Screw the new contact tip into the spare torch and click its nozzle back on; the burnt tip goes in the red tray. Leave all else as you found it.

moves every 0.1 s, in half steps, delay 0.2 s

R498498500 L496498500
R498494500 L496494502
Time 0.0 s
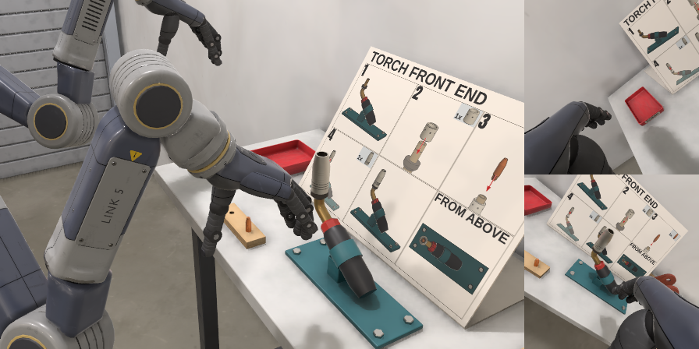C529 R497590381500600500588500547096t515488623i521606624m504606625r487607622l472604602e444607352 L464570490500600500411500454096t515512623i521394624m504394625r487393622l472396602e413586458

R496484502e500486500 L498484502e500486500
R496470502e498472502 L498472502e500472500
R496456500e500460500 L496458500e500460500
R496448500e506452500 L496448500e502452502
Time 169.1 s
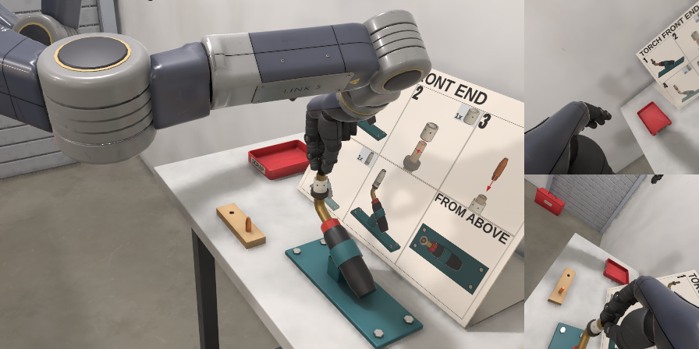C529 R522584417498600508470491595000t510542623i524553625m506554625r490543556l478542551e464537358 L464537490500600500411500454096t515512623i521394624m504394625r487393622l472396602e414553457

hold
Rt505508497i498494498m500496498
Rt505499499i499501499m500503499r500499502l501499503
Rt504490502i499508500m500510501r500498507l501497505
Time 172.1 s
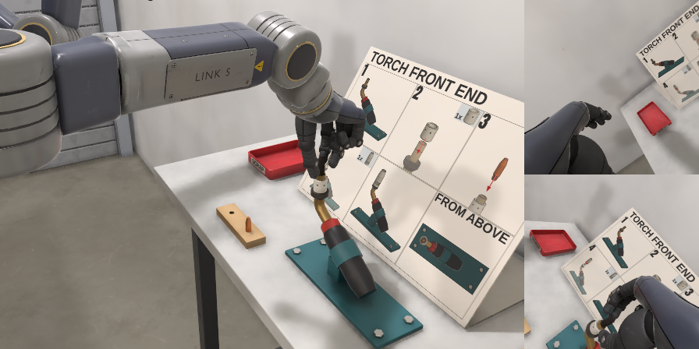C529 R521584417505600506562492578023t515528624i524566625m506566625r490540566l479539560e451528336 L464537490500600500411500454096t515512623i521394624m504394625r487393622l472396602e413553457

R496498504502538500500
R496498502500538500500
R496498502500536500500
R496500502500536500500
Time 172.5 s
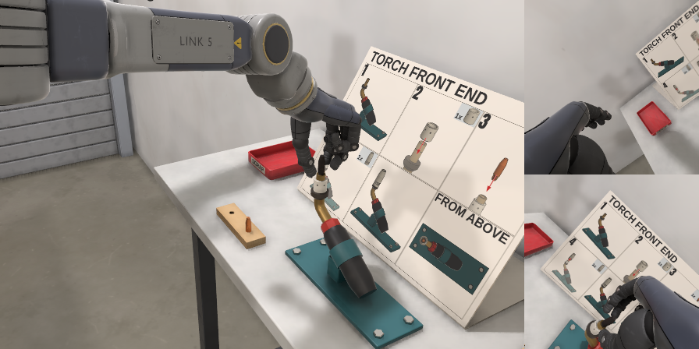C529 R521584418507600505581491558023t515528624i524566625m506566625r490540566l479539560e451517338 L464538490500600500411500454096t515512623i521394624m504394625r487393622l472396602e414554457

R498498502500538500500e514514512
R496498504500538500500
R498498504500536500500
R498498504500536500500
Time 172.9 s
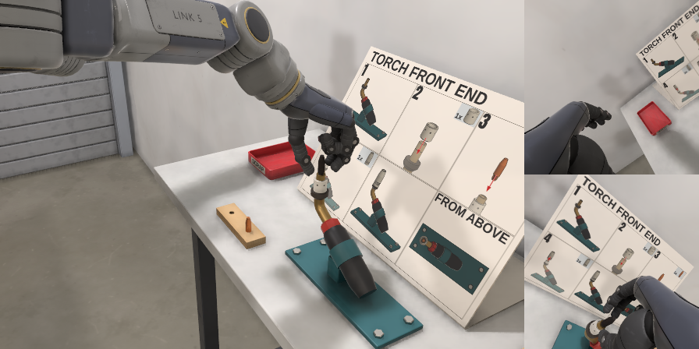C529 R521584418508600503594491534023t515528624i524566625m506566625r490540566l479539560e453515341 L464537490500600500411500454096t515512623i521394624m504394625r487393622l472396602e414553457

R496496504500536498500
R496496504500536498500
R496498502500536500500
R498498500500536500500
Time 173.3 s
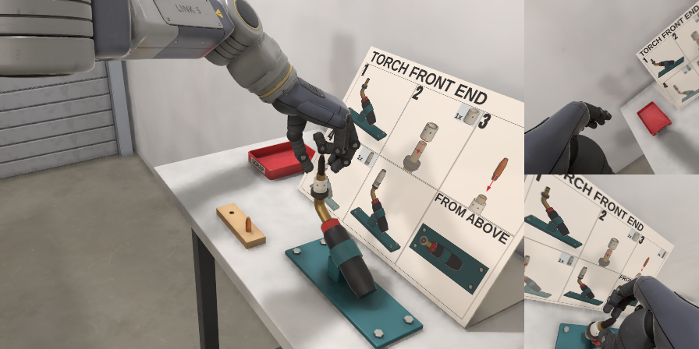C529 R521584418509600501599491507023t515528624i524566625m506566625r490540566l479539560e457516346 L464537490500600500411500454096t515512623i521394624m504394625r487393622l472396602e414553457

R500498500498536500500
R498498502498536500500e522498546
R496498504500536500500
R496498504500536500500
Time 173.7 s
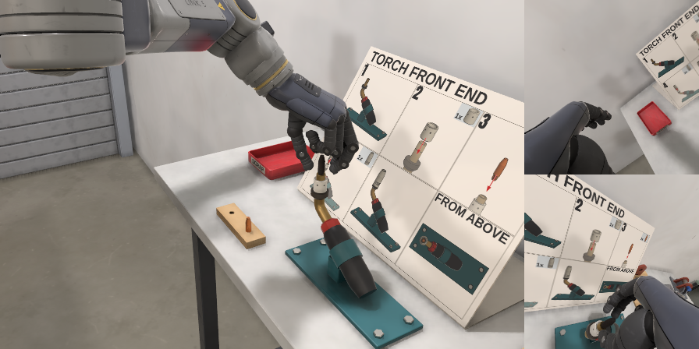C529 R521584418509600498597491479023t515528624i524566625m506566625r490540566l479539560e461517353 L464537490500600500411500454096t515512623i521394624m504394625r487393622l472396602e414553457

R496500502500536500500
R498498502500536500500
R498498502500536500500e516506546
R498500502498536500500e514500548
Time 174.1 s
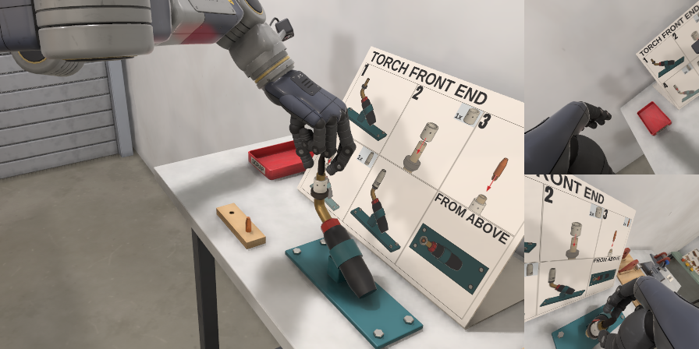C529 R521584418508600496590491456023t515528624i524566625m506566625r490540566l479539560e465518361 L464537490500600500411500454096t515512623i521394624m504394625r487393622l472396602e414553457

R498500502498536500500e510496544
R496498502500536500500
R498498502500536500500
R498498502500536500500
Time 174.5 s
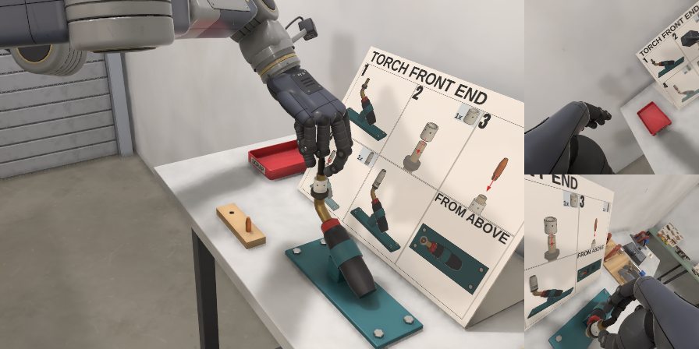C529 R521584418507600494572491431023t515528624i524566625m506566625r490540566l479539560e467518370 L464537490500600500411500454096t515512623i521394624m504394625r487393622l472396602e413553457

R498498500500536500500
R498498500500532500500e504508534
R496498502500524500500
R496498502500514500500
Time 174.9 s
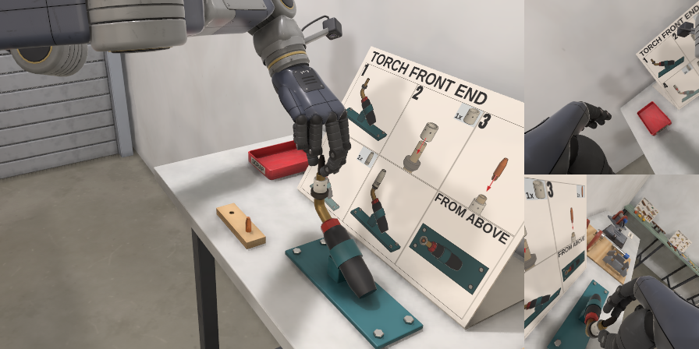C529 R521584419505600493553491416023t515528624i524566625m506566625r490540566l479539560e469521378 L464537490500600500411500454096t515512623i521394624m504394625r487393622l472396602e414553457

R496498500500506500500
hold
hold
Rt500504500i500495500m500495500
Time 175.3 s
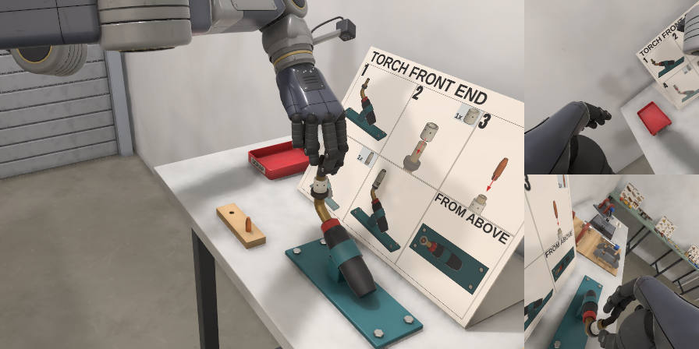C529 R521584419503600492539491408023t515528624i524566625m506566625r490540566l479539560e469522382 L464537490500600500411500454096t515512623i521394624m504394625r487393622l472396602e413553457

R498498500t500505500
Rt500505500i500494500m500495500
Rt500505500i500494500m500494500
Rt500504500i500494500m500494500
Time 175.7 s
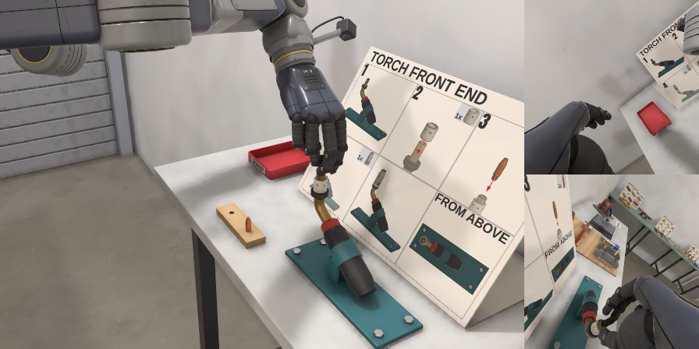C529 R521584418504600492539491408015t515532624i524562626m506562626r490540566l479539560e469522382 L464537490500600500411500454096t515512623i521394624m504394625r487393622l472396602e413553457

R496498500t500504500i500494500m500494500
Rt500505500i500494500
Rt500505500i500495500m500500499
Rt500504499i499498499m500497499
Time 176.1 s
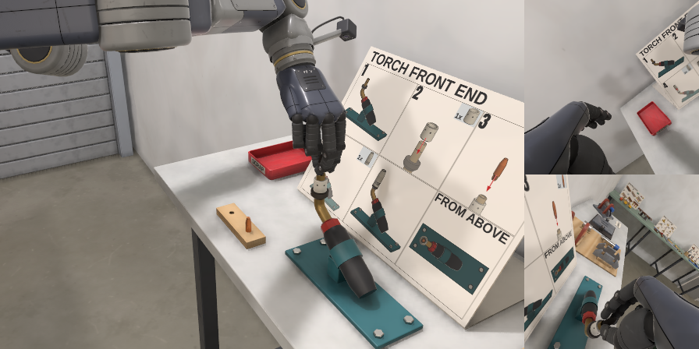C529 R521584418504600492539491408004t515536625i524555626m506556626r490540566l479539560e469522382 L464537490500600500411500454096t515512623i521394624m504394625r487393622l472396602e413553457

Rt501508497i499497498m500494497r500500497l500500498
Rt501509496i498496498m499492497l501500497
Rt501511496i499494498m499491497r500500497
Rm499492497r500500497l501501497
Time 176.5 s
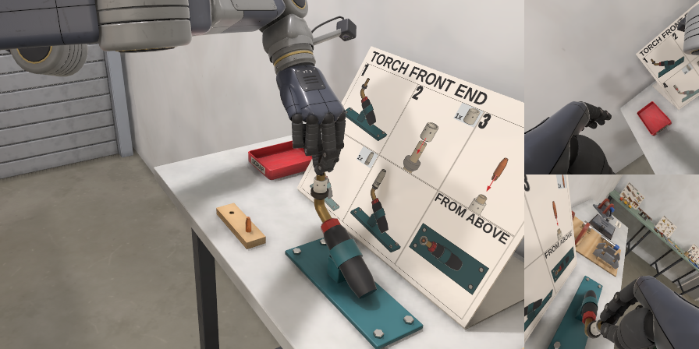C529 R521584418504600492539491408002t515538625i524553626m507556626r490540566l478539559e469522382 L464537490500600500411500454096t515512623i521394624m504394625r487393622l472396602e413553457

Rm500493497r500500497
Rl501501498
Ri499497499r500500497l500500498
hold
R496498502500492500500r500501497l500500498
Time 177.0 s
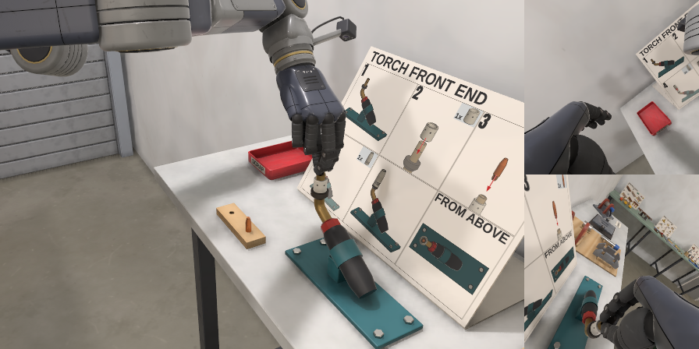C529 R521584418503600492539491408000t515538624i524551625m506554626r490540561l479540555e469522382 L464537490500600500411500454096t515512623i521394624m504394625r487393622l472396602e413553457

R496498502500484500500
R496498500500474500500
R498498500500466500500t500510497r500501498l500501499
R498498500500464498500e494484470
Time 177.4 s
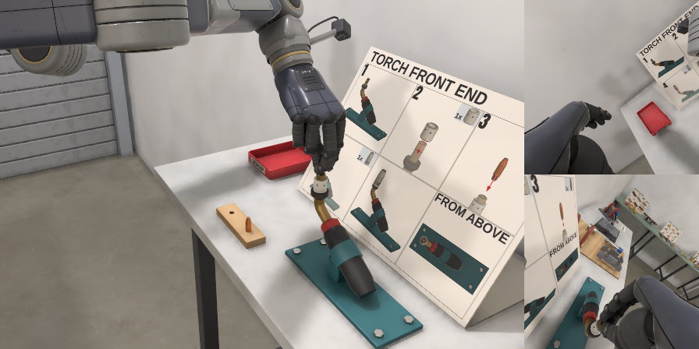C529 R521584418504600492546491412000t516539624i524552626m506554626r490541558l479540552e469521380 L464537490500600500411500454096t515512623i521394624m504394625r487393622l472396602e413553457

R496498500500464498500
R496498500500464500500t499512496i498496498r500501499l500501499
R498498500500464500500t499510496
R498496498500464500500
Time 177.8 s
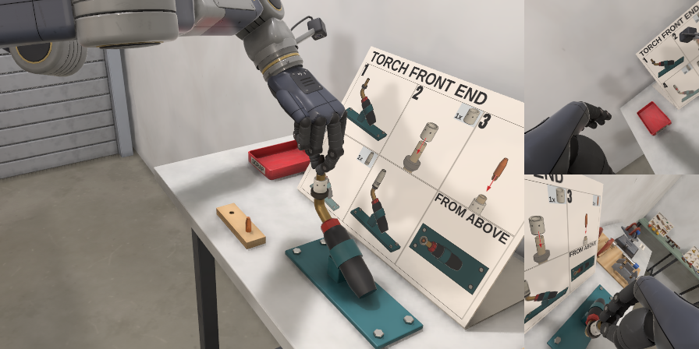C529 R521584418506600493566491425000t516538624i524552626m506554626r490542556l478541551e468518373 L464537490500600500411500454096t515512623i521394624m504394625r487393622l472396602e414553457

R496494498500464500500t499511496i499496499e488488466
R496496500500464500500
R498496500500464500500t499513496m499493497
R498496500500464500500t500514495i499495498m499492496
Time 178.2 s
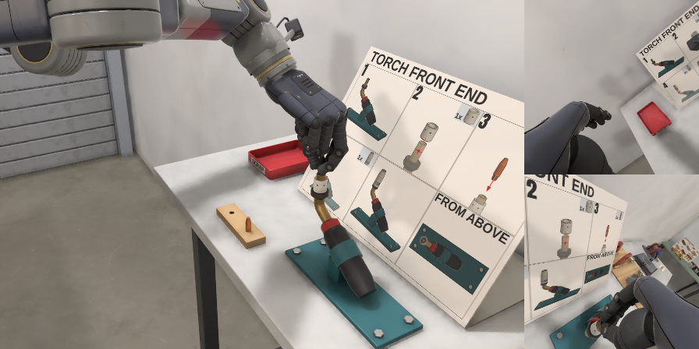C529 R521584418508600495586491450000t516538624i523552626m506554626r490542556l478542551e465516364 L464537490500600500411500454096t515512623i521394624m504394625r487393622l472396602e414553457

R498496500500464498500t499513496i499496498m500493497e486494468
R498496500500464498500t499514495i499495498m500493496
R498496498500464500500t501515495i498494498
R498496498500464500500
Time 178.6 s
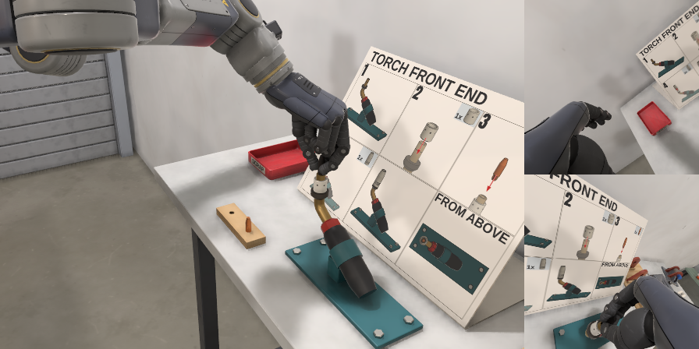C529 R521584418509600497596491475000t515538624i524551625m506553626r490542556l478542551e462515356 L464537490500600500411500454096t515512623i521394624m504394625r487393622l472396602e414553457

R498496498500464500500e482498470
R498496498500466500500
R498496498502466500500
R498496498502464500500
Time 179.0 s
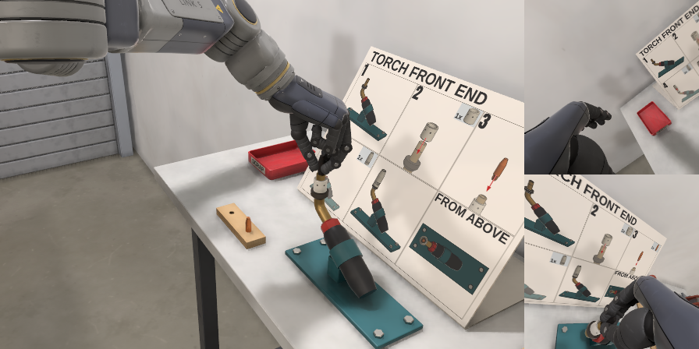C529 R521584418509600500600491502000t516538624i523551626m506553625r490542556l478542551e458515349 L464537490500600500411500454096t515512623i521394624m504394625r487393622l472396602e413553457

R498498498500464500500e484498478
R498498498500464500500
R498496498500464500500
R498496498500464500500
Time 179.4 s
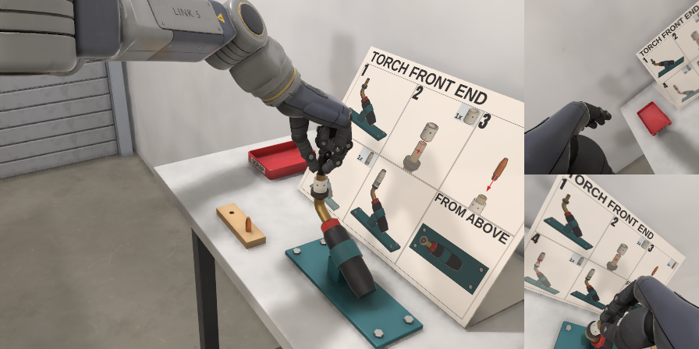C529 R521584418508600502596491526000t516538624i523551626m506553625r490542556l478542551e454515342 L464537490500600500411500454096t515512623i521394624m504394625r487393622l472396602e414553457

R498496498500464500500
R498496498500464500500e492518486
R500496496500464500500
R500494498500464500500
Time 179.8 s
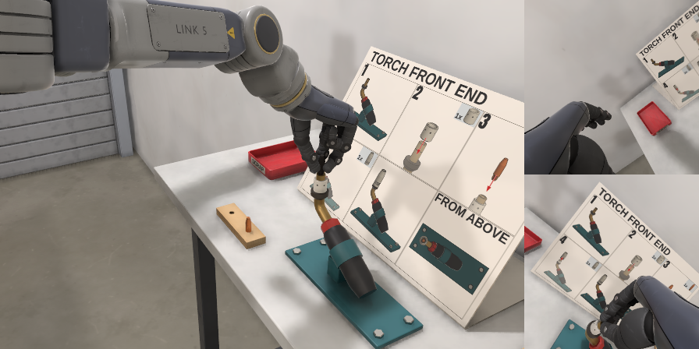C529 R521584418507600504583492554000t516539624i523551626m506554626r490542556l478542551e451517338 L464537490500600500411500454096t515512623i521394624m504394625r487393622l472396602e414553457

R500494498500464500500
R502496498502464500500e502544498
R502496498502464500500
R502494498500464500500
